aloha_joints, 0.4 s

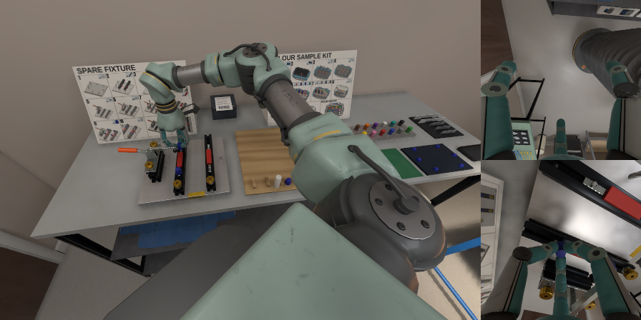R joints 97 30 -109 73 -107 92 52, 598 -220 80, 0 0 -100, -78 63 0, 13, tips 0 -13 146, 11 7 146, -14 8 146. L joints -2 128 24 125 -79 100 -79, 307 333 323, 0 0 -100, 0 -100 0, 142, tips 0 82 147, 71 -41 147, -71 -41 147. Torso joints 380. Base. Head -43 49. Camera 83 -52 552, 48 -45 -75, -68 -74 0
[-0.042, 2.226, 0.410, 2.180, -1.382, 1.740, -1.386, 1.00, 0.000, 0.082, 0.147, 0.071, -0.041, 0.147, -0.071, -0.041, 0.147, 1.693, 0.529, -1.898, 1.279, -1.869, 1.606, 0.912, 0.09, 0.000, -0.013, 0.146, 0.011, 0.007, 0.146, -0.014, 0.008, 0.146, 0.380, 0.000, 0.000, 0.000, -0.744, 0.851]

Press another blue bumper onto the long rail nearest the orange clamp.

[-0.042, 2.226, 0.410, 2.180, -1.382, 1.740, -1.385, 1.00, 0.000, 0.082, 0.147, 0.071, -0.041, 0.147, -0.071, -0.041, 0.147, 1.685, 0.530, -1.898, 1.279, -1.872, 1.598, 0.915, 0.00, 0.000, 0.000, 0.139, -0.005, -0.001, 0.137, 0.004, -0.002, 0.135, 0.380, 0.000, 0.000, 0.000, -0.744, 0.851]
